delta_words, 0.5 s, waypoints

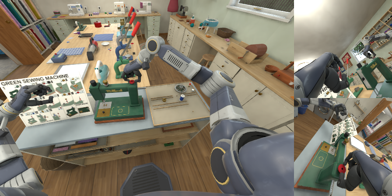R -86 375 437, -4 100 1, -99 -4 12, 15, tips 17 26 107, 17 67 108, 7 45 63, -11 43 56, -22 41 51. L -451 349 322, 68 41 61, -29 91 -29, 12, tips 17 -28 106, 17 -66 108, 6 -43 74, -10 -40 66, -21 -39 59. Base. Head -11 50. Camera 622, 0 76 64, 100 0 0

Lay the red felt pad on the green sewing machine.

R down 1 open 11t500494501i499509500m500499506r500499505l501498505 L right 0t500500500i500500500m500499499r500500500l500500499 B500500500
